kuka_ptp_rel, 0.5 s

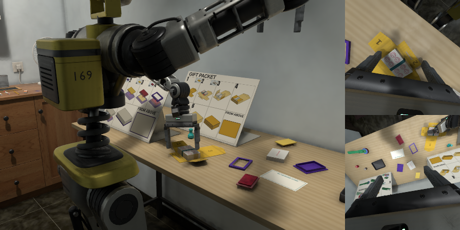R joints 124 39 -92 75 -69 115 -140, 463 -243 470, 0 0 -100, 0 100 0, 110. L joints 79 27 -110 107 -101 59 -73, 342 40 48, -8 -18 -98, -42 90 -13, 108. Torso joints 484. Base. Camera -330 -755 461, 60 76 -27, 78 -62 -1

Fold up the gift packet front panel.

L: PTP_REL {A1 2.15, A2 -2.20, A3 -2.71, A4 2.23, A5 -2.84, A6 3.08, A7 -9.85}
